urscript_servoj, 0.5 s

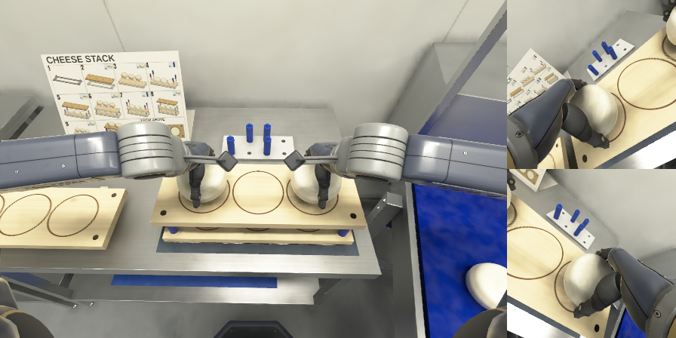R joints 51 93 -93 123 56 -74 75, 433 -143 184, -4 0 -100, 100 6 -4, 96, tips 15 -14 122, 22 112 121, 5 108 125, -12 102 123, -28 101 104. L joints 45 93 -93 122 57 -75 76, 435 114 185, -4 0 -100, -99 11 4, 96, tips 16 13 122, 22 -112 121, 5 -109 124, -12 -105 122, -28 -103 103. Torso joints 583. Base. Head 0 52. Camera 110 -1 638, 62 0 -79, 0 -100 0
servoj([0.8888, 1.6157, -1.6295, 2.1551, 0.9845, -1.3000, 1.3058]) # right
rq_move(0) # right
set_thumb([0.015, -0.014, 0.122]) # right
set_index([0.022, 0.112, 0.121]) # right
set_middle([0.005, 0.108, 0.125]) # right
set_ring([-0.012, 0.102, 0.123]) # right
set_little([-0.028, 0.101, 0.104]) # right
servoj([0.7932, 1.6202, -1.6282, 2.1258, 0.9908, -1.3053, 1.3207]) # left
rq_move(0) # left
set_thumb([0.016, 0.013, 0.122]) # left
set_index([0.022, -0.112, 0.121]) # left
set_middle([0.005, -0.109, 0.124]) # left
set_ring([-0.012, -0.105, 0.122]) # left
set_little([-0.028, -0.103, 0.103]) # left
set_torso([0.583])
set_base([0.000, 0.000, 0.0000])
set_head([-0.0011, 0.8996])

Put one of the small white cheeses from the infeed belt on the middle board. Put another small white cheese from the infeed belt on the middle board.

servoj([0.8895, 1.6064, -1.6418, 2.1585, 0.9656, -1.2974, 1.3120]) # right
rq_move(6) # right
set_thumb([0.011, 0.005, 0.124]) # right
set_index([0.021, 0.081, 0.128]) # right
set_middle([0.005, 0.092, 0.126]) # right
set_ring([-0.011, 0.095, 0.124]) # right
servoj([0.7938, 1.6100, -1.6413, 2.1270, 0.9709, -1.3011, 1.3248]) # left
rq_move(6) # left
set_thumb([0.011, -0.004, 0.124]) # left
set_index([0.020, -0.084, 0.127]) # left
set_middle([0.006, -0.097, 0.125]) # left
set_ring([-0.011, -0.096, 0.124]) # left
set_base([0.000, 0.000, 0.0001])
set_head([0.0016, 0.9000])
